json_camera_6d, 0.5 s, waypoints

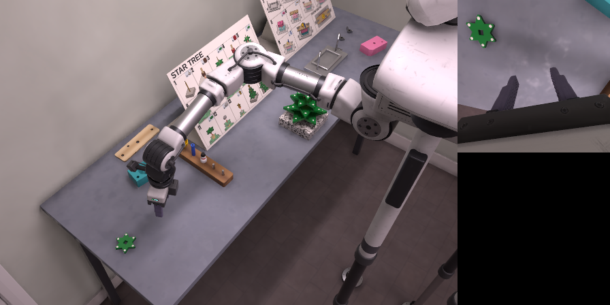R -192 148 1256, -8 63 77, 16 -76 63, 56. Base. Camera 1948, -1 -64 -77
{"arm": {"position": [-0.192, 0.148, 1.256], "rotation": [-0.983, -0.180, 0.040, 0.164, -0.758, 0.631], "gripper": 0.056}, "base": [0.000, 0.000, 0.000]}

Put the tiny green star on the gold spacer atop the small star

{"arm": {"position": [-0.279, 0.226, 1.229], "rotation": [-0.989, -0.026, -0.143, -0.073, -0.766, 0.639], "gripper": 0.056}, "base": [0.000, 0.000, 0.000]}
